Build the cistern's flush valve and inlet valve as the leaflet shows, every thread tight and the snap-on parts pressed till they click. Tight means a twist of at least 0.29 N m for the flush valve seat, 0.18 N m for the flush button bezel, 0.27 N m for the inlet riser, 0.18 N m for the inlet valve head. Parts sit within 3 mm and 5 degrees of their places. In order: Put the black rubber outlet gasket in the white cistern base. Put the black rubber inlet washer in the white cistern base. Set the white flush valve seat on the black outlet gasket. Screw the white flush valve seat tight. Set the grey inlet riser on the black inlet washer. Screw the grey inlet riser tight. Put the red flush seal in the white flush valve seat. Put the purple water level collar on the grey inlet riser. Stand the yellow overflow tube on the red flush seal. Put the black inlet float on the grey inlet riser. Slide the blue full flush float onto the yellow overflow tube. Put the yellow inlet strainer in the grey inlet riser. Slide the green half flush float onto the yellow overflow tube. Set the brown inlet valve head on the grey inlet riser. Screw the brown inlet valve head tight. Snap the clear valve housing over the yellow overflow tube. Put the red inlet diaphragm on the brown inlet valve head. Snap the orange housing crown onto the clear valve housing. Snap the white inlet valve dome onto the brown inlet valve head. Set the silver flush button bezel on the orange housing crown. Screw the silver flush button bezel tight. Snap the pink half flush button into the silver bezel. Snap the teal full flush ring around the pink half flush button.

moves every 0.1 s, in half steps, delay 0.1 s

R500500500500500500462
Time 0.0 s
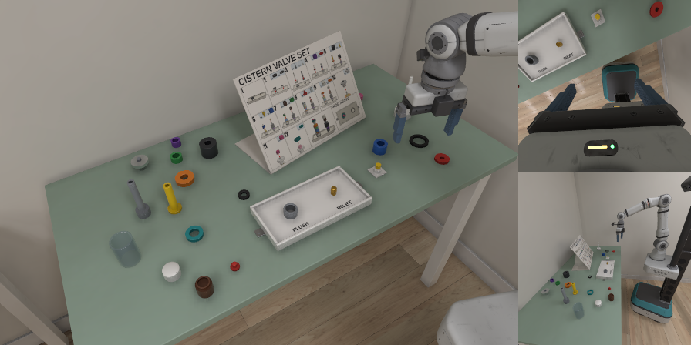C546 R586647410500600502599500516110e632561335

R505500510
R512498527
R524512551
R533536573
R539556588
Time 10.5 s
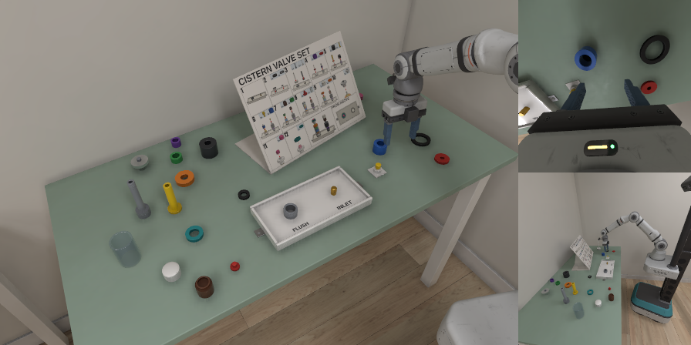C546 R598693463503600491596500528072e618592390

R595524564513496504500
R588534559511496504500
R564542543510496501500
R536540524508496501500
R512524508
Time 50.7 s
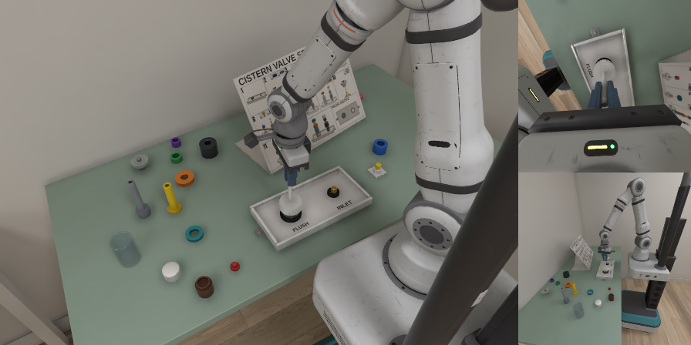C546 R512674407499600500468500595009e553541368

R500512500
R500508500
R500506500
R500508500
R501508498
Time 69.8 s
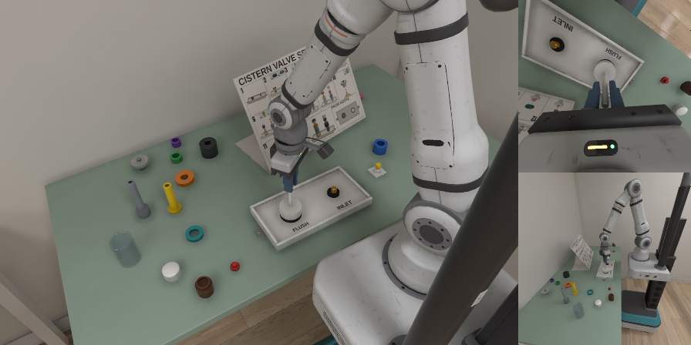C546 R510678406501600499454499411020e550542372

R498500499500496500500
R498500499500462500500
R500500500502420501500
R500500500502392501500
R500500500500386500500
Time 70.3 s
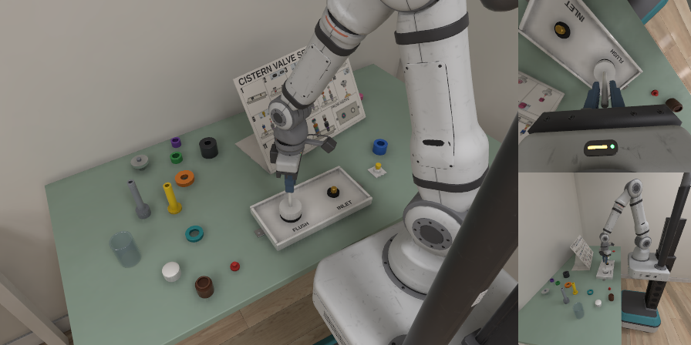C546 R510678406501600500489500401018e550542372

R500500500500384500500
R500500500500384500500
R500500500500384500500
R500500500500384500500
R500500500500384500500
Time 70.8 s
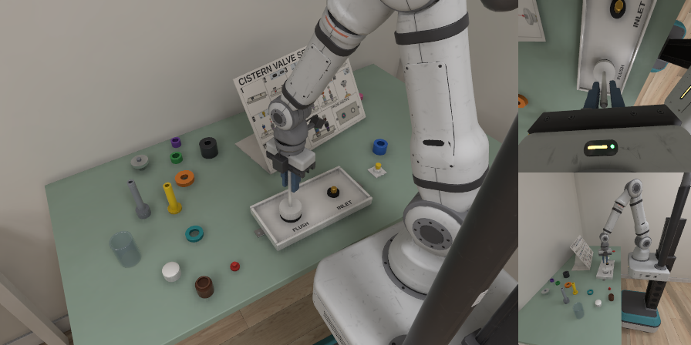C546 R511678405501600501579500438018e550542372

R500498500500384500500
R500498500500384500500
R500500500500384500500
R501500498500384500500
R501500498500384500500
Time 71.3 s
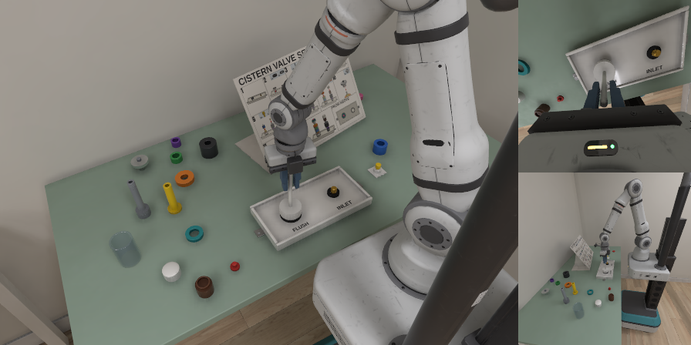C546 R512678406499600501594500535018e550542372

R500500500500384500500
R500500500500384500500
R500500500502384501500
R502500501502384501500
R502500501500386500500
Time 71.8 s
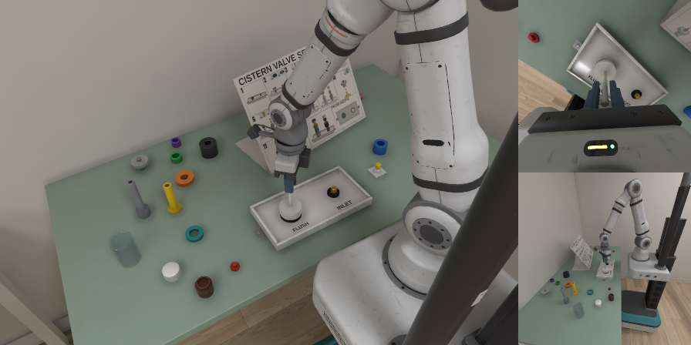C546 R512678407498600501518500598018e550542372

R499500502500386500500
R498500499500384500500
R500498500502384501500
R500498500502384501500
R500500500500384500500
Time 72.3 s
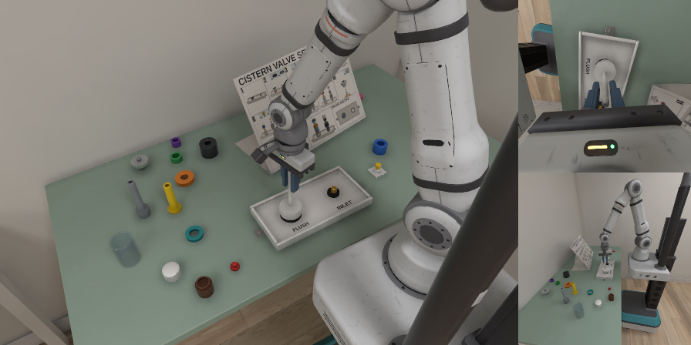C546 R511678408498600499426499567018e550542372

R500500500500384500500
R500500500500384500500
R501500498500384500500
R500500500500388500500
R500500500502422501500
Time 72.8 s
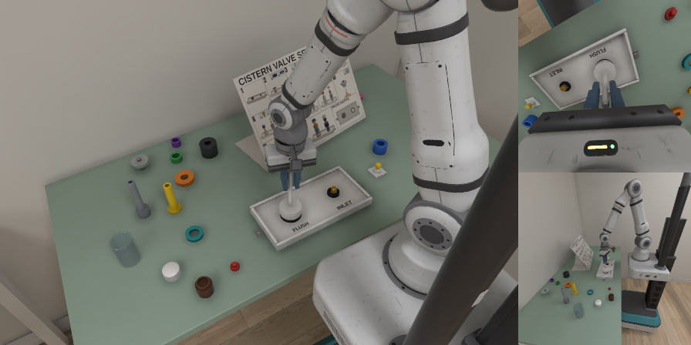C546 R510678407500600498404499472018e550542372

R502498501502464501500
hold
R500500500
R500500500500502500482
R500500500
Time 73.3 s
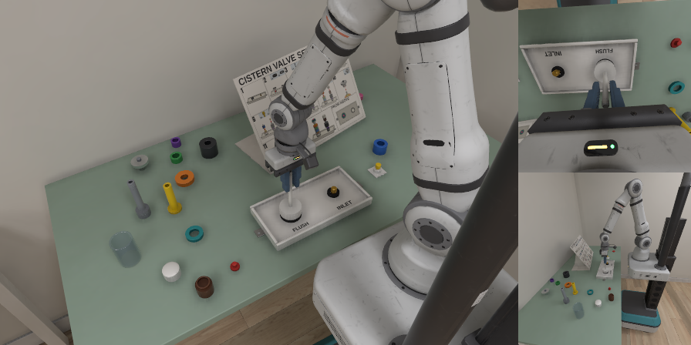C546 R510678407500600499414500449018e550542371

hold
hold
R502500501500502500500
R502500501498536499500
R502500501498580499500
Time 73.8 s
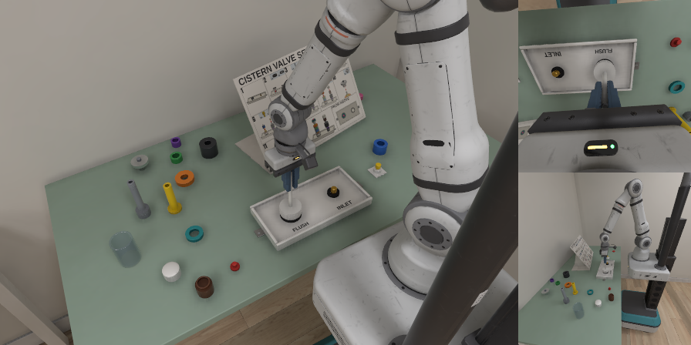C546 R510678407500600499413500451009e550542371

R502500501500608500500
R501500503500616500500
R501500503499616502500
R504500501499616502500
R504500501499616502500
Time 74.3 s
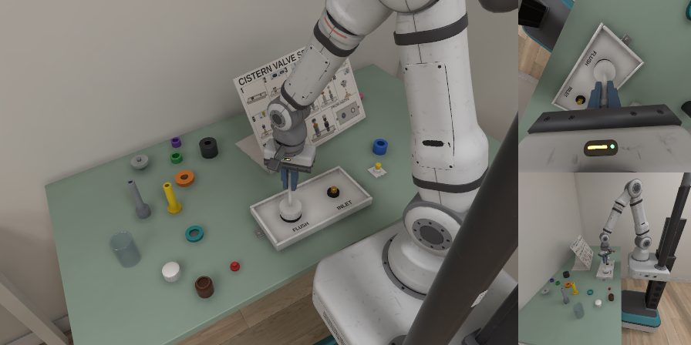C546 R510678407499600499409500541009e549542371

R504500501499616502500
R504500501499616502500
R506500502499618502500
R506500500499618502500
R506500500499616502500
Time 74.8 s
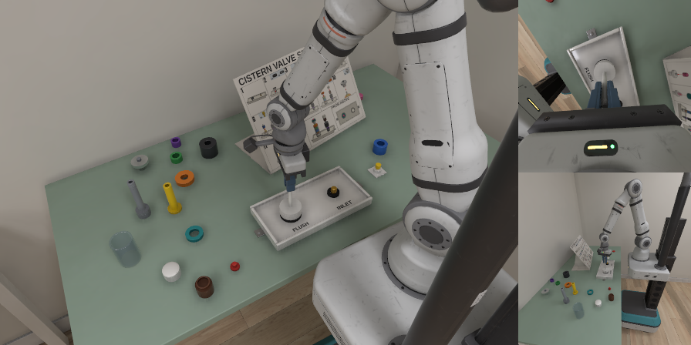C546 R511678407499600500487500599009e549543372

R504500499499616502500
R505500497499616502500
R505500497499618502500
R505500497499616502500
R505500497500600500500
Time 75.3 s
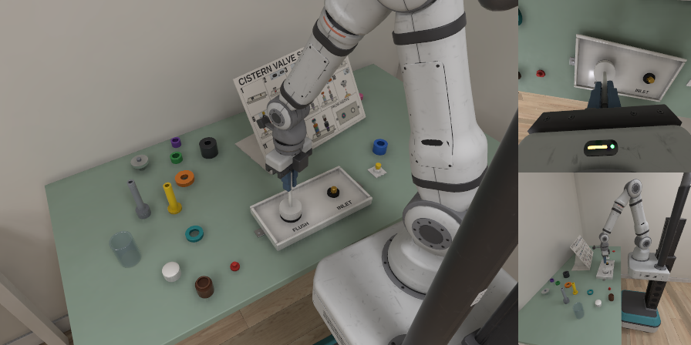C546 R512678407499600501577500564009e549543372

R503500497500580500500
R503500497500562500500
R504500495500550500500
R504500495500538500500
R503500497500530500500
